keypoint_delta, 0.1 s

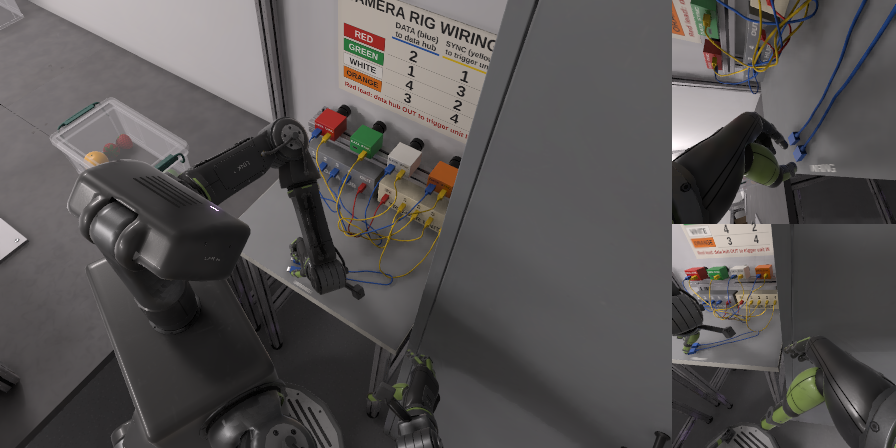R 101 950 312, -44 78 44, 71 0 70, 96, tips 15 -12 123, 21 106 124, 4 106 125, -13 107 122, -28 104 102. L -110 1049 625, -60 79 12, -20 0 -98, 12, tips 15 -28 125, 15 -66 125, 6 -43 74, -10 -40 66, -22 -39 59. Base. Camera 1085, -1 81 58, 100 1 0

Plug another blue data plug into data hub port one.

R500500500500500500500500500 L500514499500501505498501496t500500500i500501500m500500500r500500499l500500500 B500500500
